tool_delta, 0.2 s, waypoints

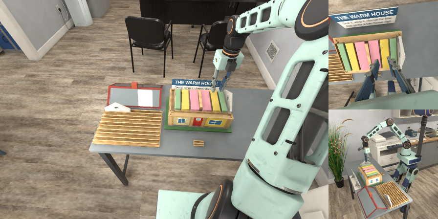R 255 518 553, 0 100 0, 99 0 10, 30. Base. Camera 730, 0 78 63, 100 0 0

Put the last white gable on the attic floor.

R505451505500500485500 B500500500
